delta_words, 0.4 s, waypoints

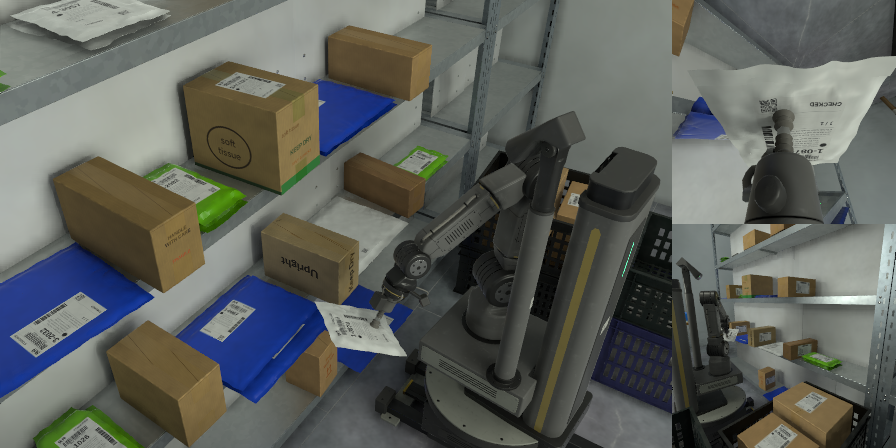R 90 1160 1135, -44 86 -24, 44 -2 -90, 0. Base. Camera 1781, 0 60 80, 100 0 0

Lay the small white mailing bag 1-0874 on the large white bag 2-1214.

R left 16 up 96 away 111 tipaway 4 cw 11 tipleft 2 B500500500
